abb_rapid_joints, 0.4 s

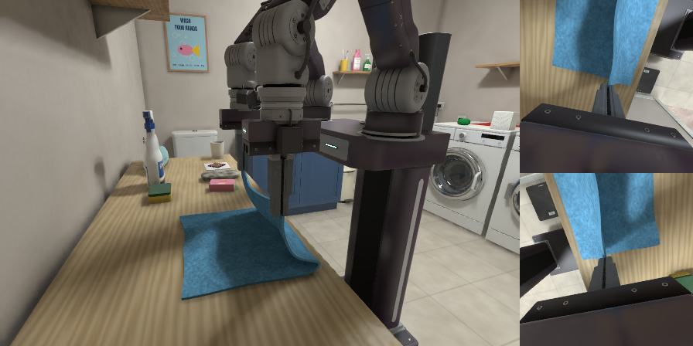R joints -35 35 98 1 45 -54, 393 53 139, 3 3 -100, 100 -1 3, 2. L joints 21 29 110 -1 41 -111, 396 319 138, 0 1 -100, -100 1 0, 3. Torso joints 644. Camera 543 678 317, -29 -91 -30, -95 30 0
T_ROB_R: MoveAbsJ [-35.4,34.8,97.8,0.7,44.9,-54.4], vmax, fine, tool0;
T_ROB_R: g_MoveTo 2.1;
T_ROB_L: MoveAbsJ [21.1,28.7,109.7,-0.6,41.2,-111.5], vmax, fine, tool0;
T_ROB_L: g_MoveTo 2.9;
Set_torso [644.2];

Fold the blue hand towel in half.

T_ROB_R: MoveAbsJ [-30.1,50.1,75.3,0.1,51.4,-59.4], vmax, fine, tool0;
T_ROB_R: g_MoveTo 0.0;
T_ROB_L: MoveAbsJ [17.7,44.6,86.9,0.0,48.0,-108.5], vmax, fine, tool0;
T_ROB_L: g_MoveTo 0.0;
